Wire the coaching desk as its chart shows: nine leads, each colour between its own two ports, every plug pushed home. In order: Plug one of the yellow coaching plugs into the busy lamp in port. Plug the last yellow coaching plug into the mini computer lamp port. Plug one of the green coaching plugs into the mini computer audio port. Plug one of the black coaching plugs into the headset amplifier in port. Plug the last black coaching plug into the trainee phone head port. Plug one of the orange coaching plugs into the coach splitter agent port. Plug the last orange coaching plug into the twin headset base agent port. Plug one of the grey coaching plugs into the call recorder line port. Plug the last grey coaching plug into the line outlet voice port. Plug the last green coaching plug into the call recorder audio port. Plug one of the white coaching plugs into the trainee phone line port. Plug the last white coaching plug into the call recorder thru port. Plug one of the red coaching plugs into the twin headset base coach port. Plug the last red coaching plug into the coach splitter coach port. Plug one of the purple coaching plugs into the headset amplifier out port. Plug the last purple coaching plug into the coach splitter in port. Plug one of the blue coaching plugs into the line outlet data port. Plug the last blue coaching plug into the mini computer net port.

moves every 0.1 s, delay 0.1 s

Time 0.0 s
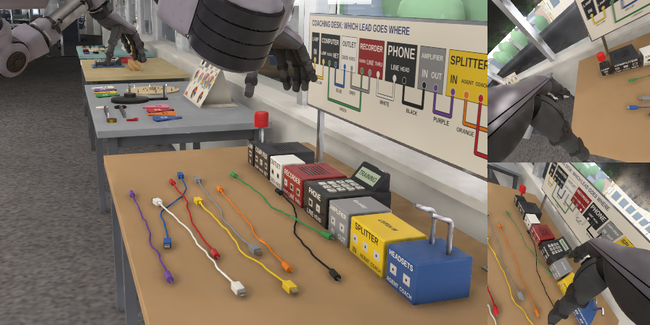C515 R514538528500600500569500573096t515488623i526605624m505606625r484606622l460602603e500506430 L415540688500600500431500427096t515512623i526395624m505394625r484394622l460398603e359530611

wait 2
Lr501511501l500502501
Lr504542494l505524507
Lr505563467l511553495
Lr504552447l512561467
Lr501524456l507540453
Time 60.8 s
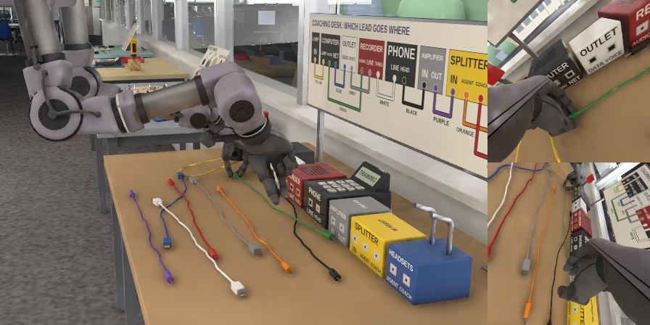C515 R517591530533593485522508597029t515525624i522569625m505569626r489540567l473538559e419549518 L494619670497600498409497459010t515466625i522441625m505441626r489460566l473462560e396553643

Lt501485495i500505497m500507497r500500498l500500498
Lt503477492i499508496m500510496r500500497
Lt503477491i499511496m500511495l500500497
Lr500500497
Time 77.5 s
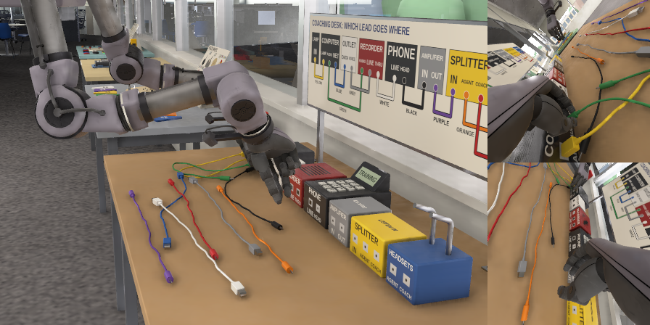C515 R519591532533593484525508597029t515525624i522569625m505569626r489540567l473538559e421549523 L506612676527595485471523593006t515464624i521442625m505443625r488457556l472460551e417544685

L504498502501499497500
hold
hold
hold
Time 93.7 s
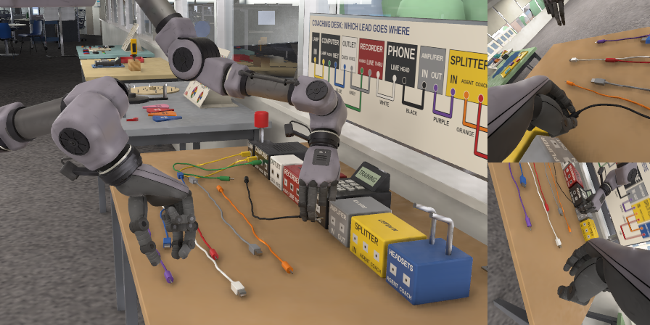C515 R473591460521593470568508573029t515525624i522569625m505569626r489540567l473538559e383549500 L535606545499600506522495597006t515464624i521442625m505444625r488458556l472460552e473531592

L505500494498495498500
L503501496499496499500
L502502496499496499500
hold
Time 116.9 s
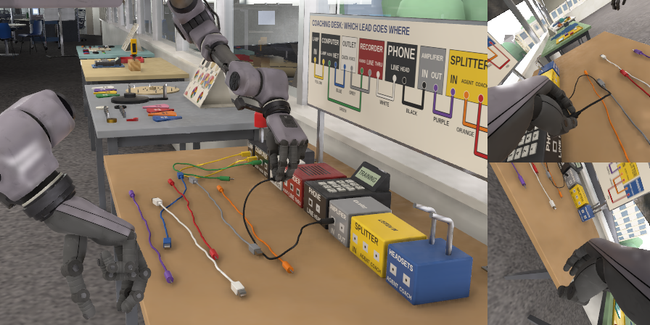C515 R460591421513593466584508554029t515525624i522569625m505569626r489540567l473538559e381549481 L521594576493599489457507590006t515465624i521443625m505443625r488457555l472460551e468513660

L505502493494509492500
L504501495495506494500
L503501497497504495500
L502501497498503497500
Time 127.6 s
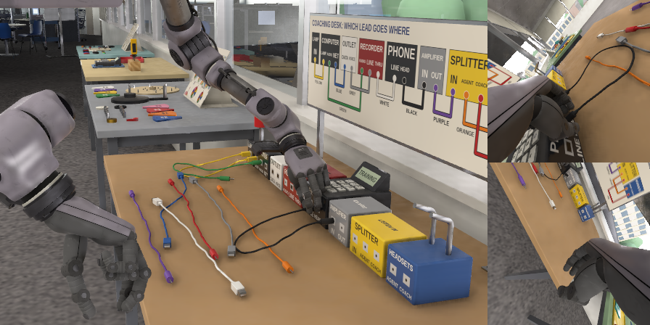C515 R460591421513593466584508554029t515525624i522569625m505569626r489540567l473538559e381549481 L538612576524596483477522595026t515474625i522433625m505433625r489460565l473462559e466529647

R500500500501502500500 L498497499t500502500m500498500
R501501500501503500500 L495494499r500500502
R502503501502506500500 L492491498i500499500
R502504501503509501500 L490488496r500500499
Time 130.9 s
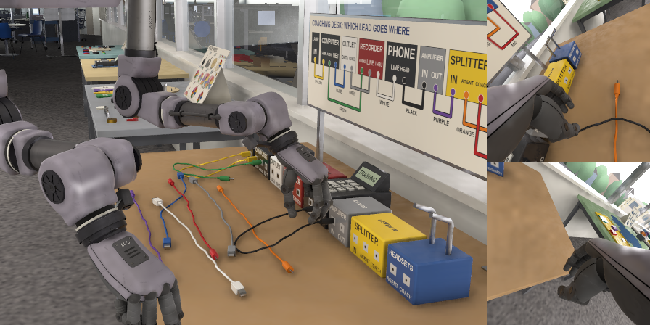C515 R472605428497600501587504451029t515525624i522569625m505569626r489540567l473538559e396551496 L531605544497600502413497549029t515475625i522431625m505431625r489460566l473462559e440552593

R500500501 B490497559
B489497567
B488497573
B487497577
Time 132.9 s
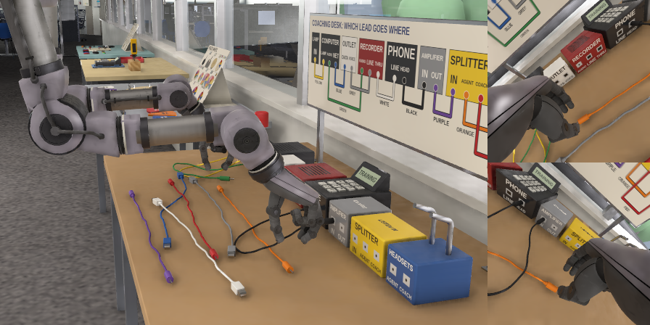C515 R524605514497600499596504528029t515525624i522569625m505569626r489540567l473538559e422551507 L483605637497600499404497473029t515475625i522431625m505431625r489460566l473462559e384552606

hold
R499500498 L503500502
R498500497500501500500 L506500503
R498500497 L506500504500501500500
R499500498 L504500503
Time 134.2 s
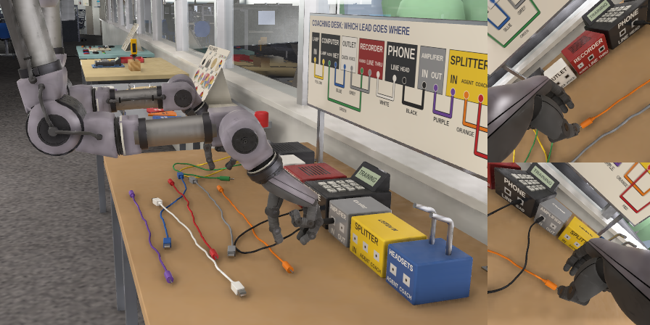C515 R523605513497600499596504527029t515525624i522569625m505569626r489540567l473538559e422551506 L485605638497600499404496474029t515475625i522431625m505431625r489460566l473462559e386553608

hold
hold
R499504501t500502500i500498500m500498500 L500504499t500497500i500502500m500502500
R498509502t500505500i500495500m500495500 L500509497t500495500i500505500m500505500
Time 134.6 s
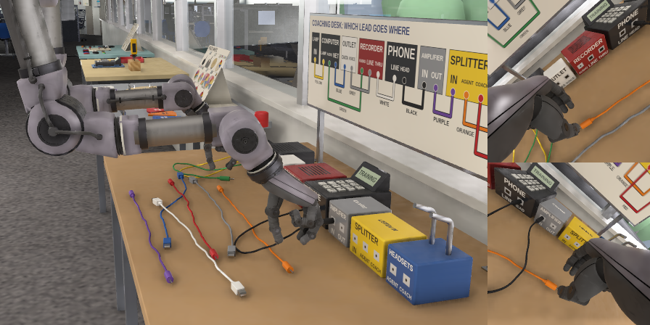C515 R523605513497600499596503527029t515525624i522569625m505569626r489540567l473538559e422551506 L485605638497600499404497474029t515475625i522431625m505431625r489460566l473462559e387553608

R497517504500499500500t500508498i500495499m500496498r500500499 L500517496500499500500t500498500i500502500m500502500
R498522505t500501500i500499500m500499500 L500521495t501492498i500504499m500504499r500500499
R499520504500499500500t500499500i500499500m500499500 L500521496500499500500t500499500i500501500m500502500r500501500
R499516502t500508498i500495499m500495499r500500499l500500499 L500517498t500495499i500503500m500503499r500500499
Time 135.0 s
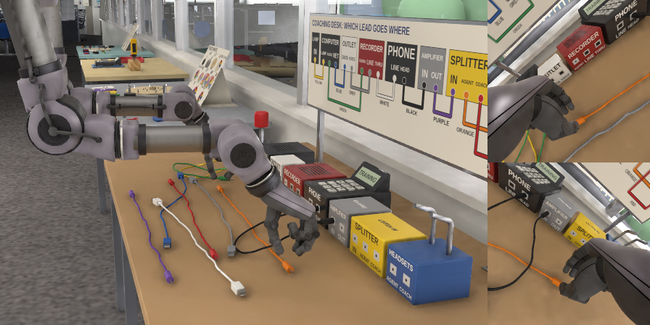C515 R522612514496600499596504528020t515530624i522565625m505565625r489540566l473538559e421551507 L485612636496600499404496473019t515469624i522435625m505435625r489460566l473462559e387552607

R499515501t500499500i500499500m500499500r500500501l500499500 L500514498t500490497i500505499m500505498r500500497l500500498
R499514501t500502500i500499500m500499500r500500501 L500513499t500501500i500501500m500500501r500499500l500500501
R500510501t500496502i500502501m500502501l500500501 L500511499i500499500m500499501r500500501l500500501
R500507501 L500507500i500497501
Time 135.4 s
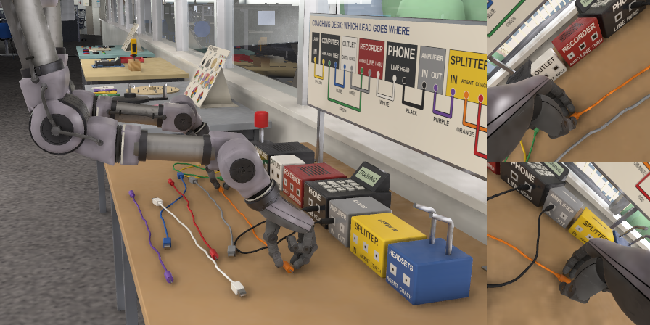C515 R522618515496600499596504529017t515531624i522563625m505563625r489540566l473537559e422551507 L485618636496600499404496472012t515465623i522438625m505438625r489460564l473462559e388552606

Ri500501500 Lm500499500
L499502500
hold
Ri500503501 Li500497501m500498501
hold
Rt500501499i500504501 L499501500i500496501
R499501500t500504500i500501501m500499501 Lt500499501i500499501m500501501
Rt500506499i500497500m500495500 Lt500496500i500503500m500505500
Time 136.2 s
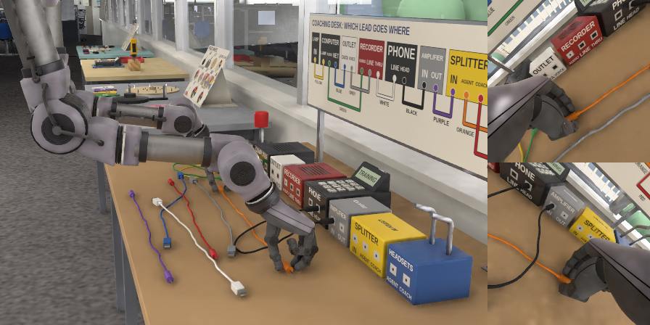C515 R522619515497600499596503529017t515531624i522562625m505564625r489540566l473538560e423551508 L486619636497600499404497472017t515470624i522438625m505437625r489460566l473462560e388552606

Rt500505500i500496500 Li500504500
Rt500505500i500495500m500494500 Lt500494500i500505500m500506500
R498501499t500499500i500495500m500497500 Li500505500m500505500
Rt500503499i500499499m500498499 Lt500501500i500505500m500500499
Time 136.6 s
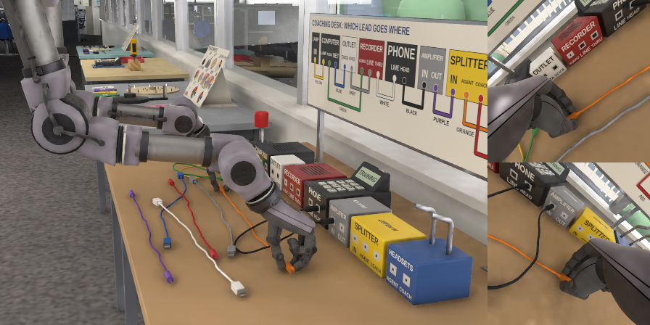C515 R522619515497600499596503529010t515534625i522559626m505559626r489540566l473538560e423551508 L486619636497600499404497472010t515466625i521441626m505442626r489460566l473462560e389553606

Rt501512496i500496498m500495497r500500498l500500498 Lt500494498i500502499m500503498
Rt502522492i499493497m500492496r500500497 Lt501485495i500505498m500506497r500500498l500500498
Rt502523491i499490496m500491495l500500497 Lt502477491i499509496m500510496r500500497
Ri499489496m500490495r500500497 Lt503477491i499511496m500511495l500500497
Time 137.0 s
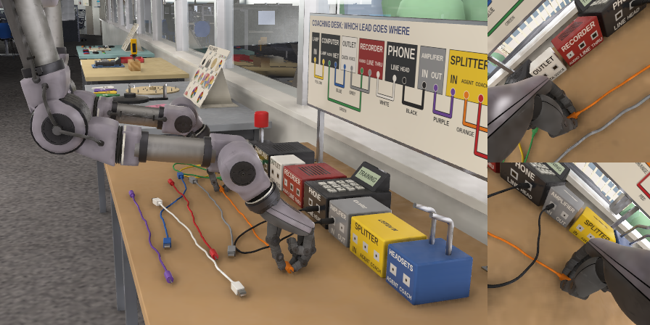C515 R522619515497600499596503529007t515536624i521559625m505558625r489540564l473538558e423551507 L486619636497600499404497472008t515465624i521442625m505443625r489460565l473462559e389553606

Rr500500497l500500498 Li499512495r500500497
Rl500500498 Lr500500497l500500498
Rr500500497l500500498 Ll500500498
Lm500511495r500500497l500500498
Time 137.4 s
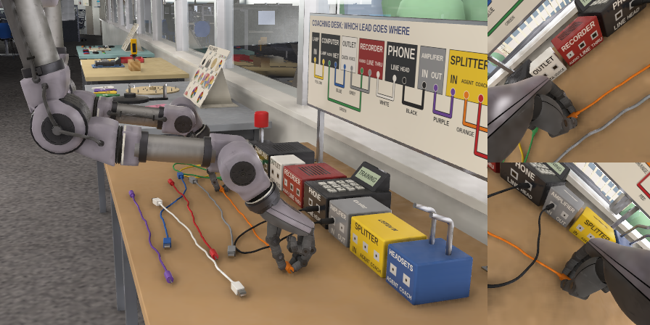C515 R522619515497600499596504529007t515537624i521559625m505558625r489540561l473538555e423551507 L486619636497600499404497472007t515464624i521442625m505443625r489460561l473462556e389552606

Rr500501497l500501498
R499500500 L499500499r500499497l500499498
R499496500 L499496499
R499489501r500501498l500501498 L499489499
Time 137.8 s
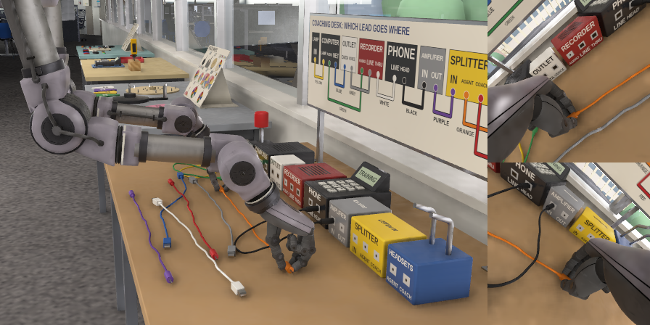C515 R522619515496600499596504529007t515537624i521559625m505558625r488541558l473539553e422551507 L486619635496600499404496472006t515464624i521442625m505443625r488459557l473461554e388553606

R500477502500499500500 L500478498r500499499l500499498
R499470503500497501500 L500469496500503500500
R496470502501491502500 L498470493499509499500
R493477501503486502500 L495477491498515499500r500499499l500499499
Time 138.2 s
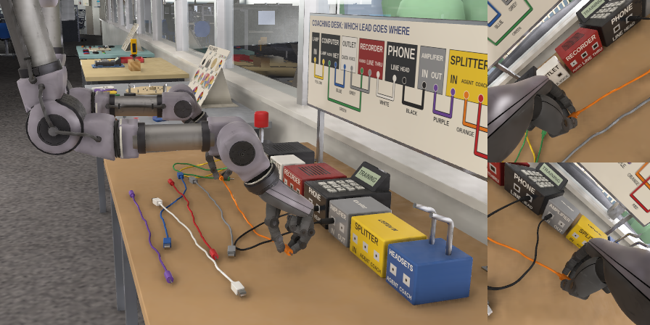C515 R521609516496600499595504532007t515537624i521559625m505558625r488542556l472540551e421551508 L485609634497600499403497475006t515464624i521442625m505443625r488458557l472460552e387552605

R491483499504482501500 L493484491498519499500
R492491499504481500500 L493491491498519498500
R492495499504481499500 L494495491497519497500
R492497498504481498500 L494497492497519497500
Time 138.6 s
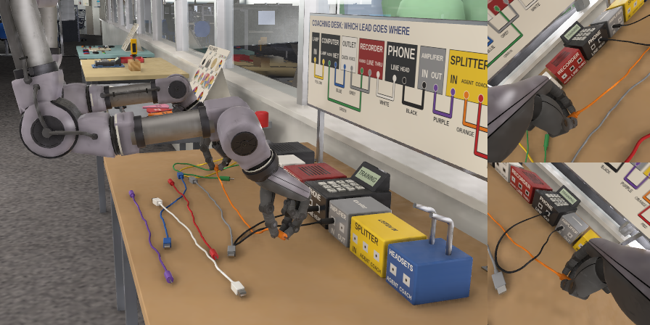C515 R518603516495600502583503555007t515537624i521559625m505558625r488542556l472540551e421552501 L483603630499600497400499502006t515464624i521442625m505443625r488457556l472460551e383552608

R492497499504481497500 L493498492498519496500
R492498499504481497500 L493498491498518496500
R492499500504481497500 L493499491497518496500
R492499500504481497500 L493499490497518496500
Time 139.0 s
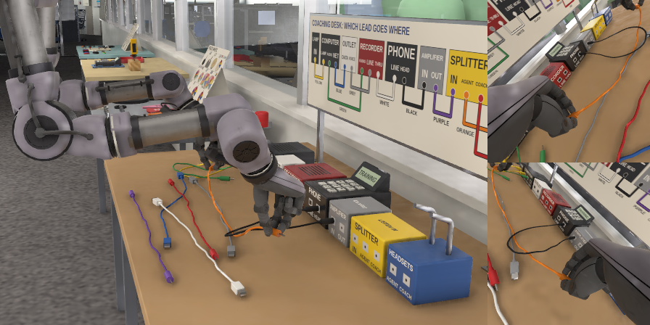C515 R514602516498600506565496576007t515537624i521559625m505558625r488542556l472540551e421551493 L480602626504600494404505529006t515464624i521442625m505443625r488457556l472460551e379552614

R493499502504481497500 L493499490498517497500
R492498503504481498500 L494498488499518497500
R492496504503481498500 L495496486499518497500
R491495506503481498500 L495495485498518497500
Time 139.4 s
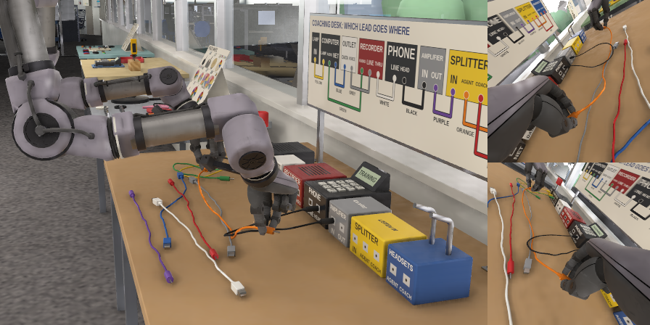C515 R511601517500599511541490591007t515537624i521559625m505558625r488542556l472540551e423550488 L477601621507599491416510553006t515464624i521442625m505443625r488457556l472460551e378551619

R490495508503481498500 L495496484498518498500
R490496509503482498500 L496496483498518498500
R490496510503482498500 L497495481498518497500
R489495510503481499500 L497495480498519497500
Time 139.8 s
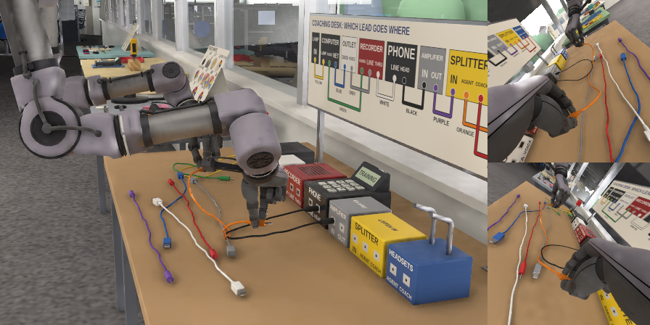C515 R506599521500599515514485598007t515537624i521559625m505558625r488542556l472540551e426549487 L475599614508599487433515573006t515464624i521442625m505443625r488457556l472460551e379552620

R488494511503481499500 L498495479498519498500
R488494512503481499500 L499494478498519498500
R489495513503482500500 L499495479498518497500
R490496511502484500500 L498496481498515498500
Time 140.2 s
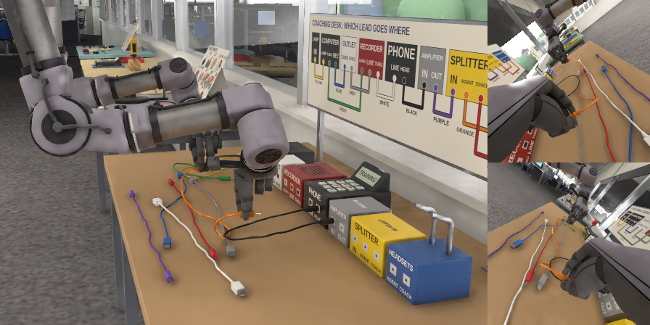C515 R501596526498598519486480597007t515537624i521559625m505558625r488542556l472540551e429549490 L475596604508598482457519588006t515464624i521442625m505443625r488457556l472460551e385552616

R492497509502488500500 L499497485498512499500
R495498506502492501500 L499498489498509499500
R497499504501495501500 L500499493499506499500
R497499503500496500500t503520492r500501499l500501499 L500499496500503500500
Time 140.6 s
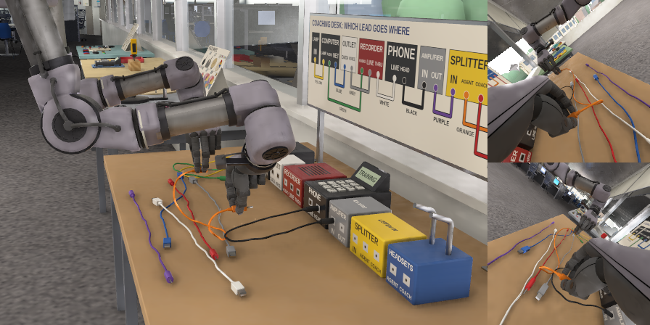C515 R498595529494597522470478593007t515537624i521559625m505558625r488542556l472540551e432549494 L474595598507597479473522594006t515464624i521442625m505443625r488457556l472460551e390553612

L500500498
hold
hold
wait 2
B503497500
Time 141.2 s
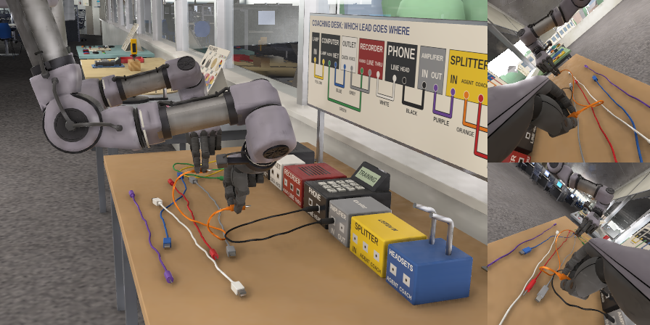C515 R498595530494598521468478592007t515537624i521559625m505558625r488543555l472540550e432549495 L474595597507598479474522594006t515464624i521442625m505443625r488457556l472460551e391553611

B509491499
B518482498
B527472498
B535464498
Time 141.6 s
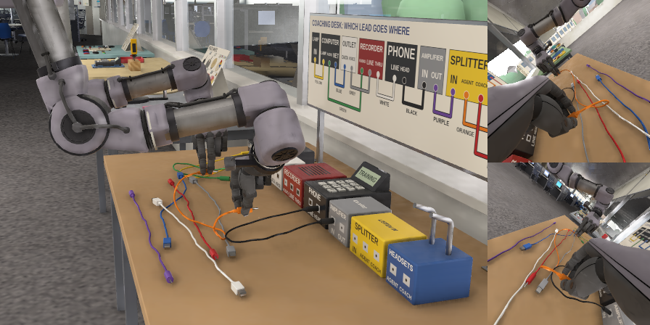C515 R503595525494597521468478592007t515537624i521559625m505558625r488543555l472540550e436549492 L480595593506598479474522594006t515464624i521442625m505443625r488457556l472460551e395553608

B540460497
L501500499500501500500 B543457497
B545455497
B545454497
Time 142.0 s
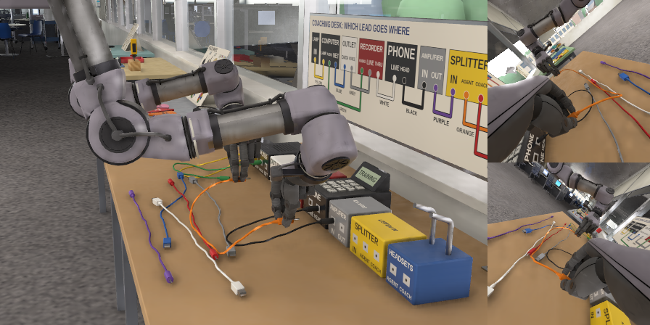C515 R522595509494597521469478592007t515537624i521559625m505558625r488543555l472540550e454549478 L500595578506598479476522594006t515464624i521442625m505443625r488457556l472460551e414553594

B542457496
B537463497
B530470498
B523477498
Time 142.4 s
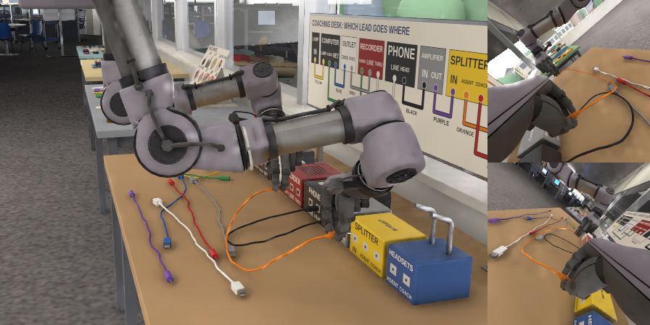C515 R542595493494598521470478593007t515537624i521559625m505558625r488543555l472540550e474549462 L520595561506598479477522595006t515464624i521442625m505443625r488457556l472460551e435553578

B515486499
hold
R498501503
hold
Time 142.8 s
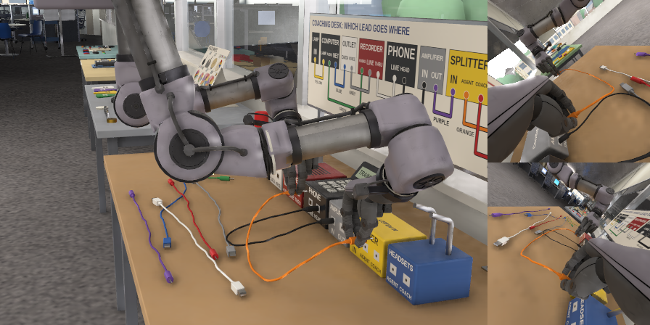C515 R548595488494598521470478593007t515537624i521559625m505558625r488543555l472540550e482549456 L527595556506598479477522595006t515464624i521442625m505443625r488457556l472460551e443553572

hold
hold
hold
hold
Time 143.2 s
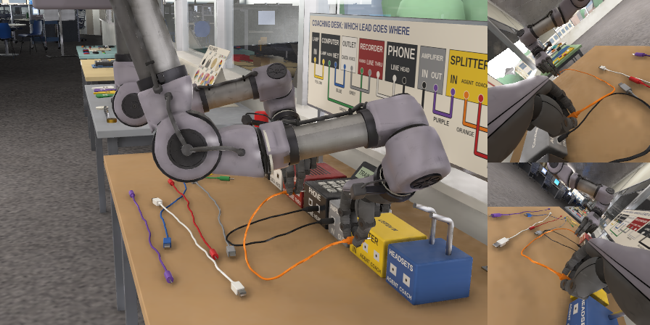C515 R548595489494598521470478593007t515537624i521559625m505558625r488543555l472540550e482549456 L526595557506598479477522595006t515464624i521442625m505443625r488457556l472460551e443553573

hold
hold
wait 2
R500504500500500499500
R500509501501500498500
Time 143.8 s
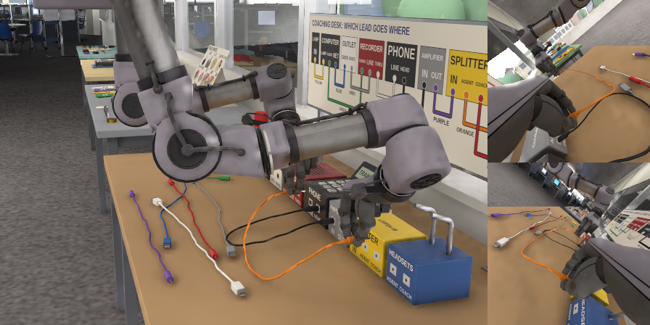C515 R548595489494598521470478593007t515537624i521559625m505558625r488543555l472540550e482549456 L526595557506598479477522595006t515464624i521442625m505443625r488457556l472460551e443553573

R501517502502500497500
R504524502502499495500
R509529504501499495500
R513528505501500495500
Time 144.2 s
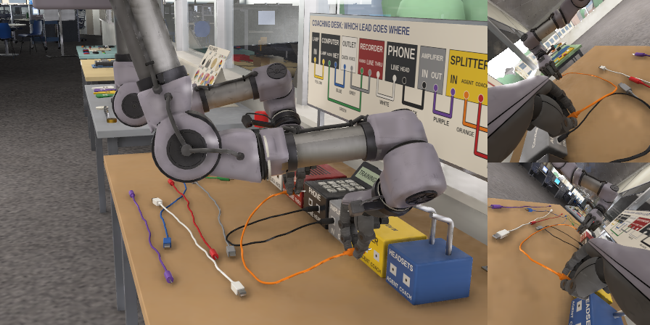C515 R549604489499597524468477592007t515537624i521559625m505558625r488543555l472540550e483548458 L526595557506598479477522595006t515464624i521442625m505443625r488457556l472460551e443553572

R516521506
R516514506500500498500
R514507505
R511503503
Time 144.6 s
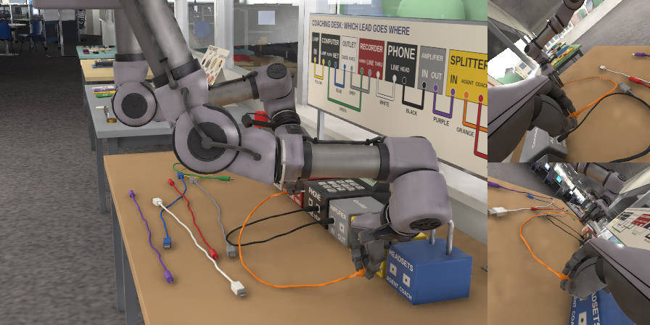C515 R555612492503597525467477592007t515537624i521559625m505558625r488543555l472540550e489546460 L526595557506598479477522595006t515464624i521442625m505443625r488457556l472460551e443553572

R507501502
R506500501
R504500501
R504500501
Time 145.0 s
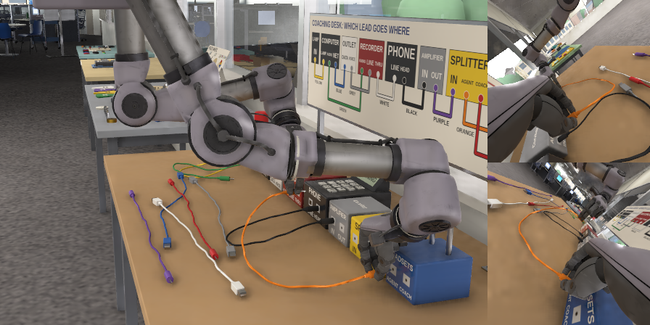C515 R559612493503597525467478592007t515537624i521559625m505558625r488543555l472540550e494544462 L526595557506598479477522595006t515464624i521442625m505443625r488457556l472460551e443553572

R504499501
R504499501500501499500
R503499501501502497500
R503498500501502496500
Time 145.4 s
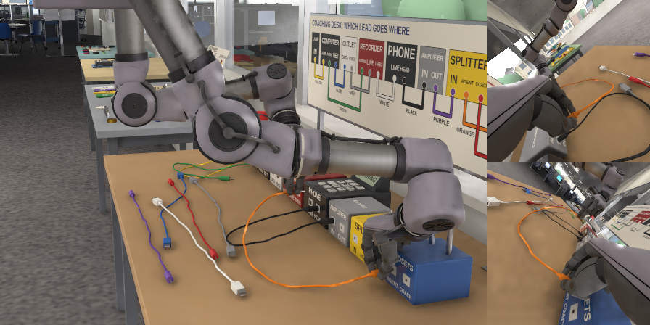C515 R560612493503597525467478592007t515537624i521559625m505558625r488543555l472540550e495543462 L526595557506598479477522595006t515464624i521442625m505443625r488457556l472460551e443553573

R504497500502502496500
R505497500502501496500
hold
hold
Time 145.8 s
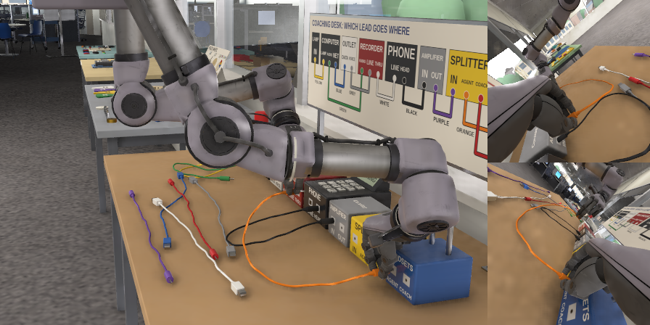C515 R561612493509596527468477592006t516537624i521559625m505558625r488543555l472540550e492545461 L526595557506598479477522595006t515464624i521442625m505443625r488457556l472460551e443553573

R504498501500501499500i499488495m500491496
hold
hold
R507498500500498499500t502523490i499486495m500489495r500500501
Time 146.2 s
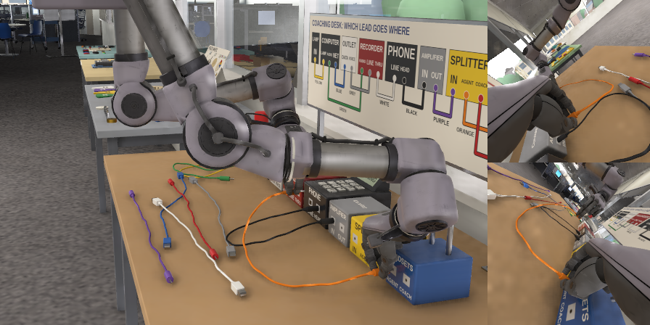C515 R561612494509596527468478592006t516537624i521559625m505558625r488543555l472540550e492545461 L526595557506598479477522595006t515464624i521442625m505443625r488457556l472460551e443553573

R509497500500497499500t502529486i499483493m500486493
R508497501
R506498501t503529486i499482492
R503498501500502499500
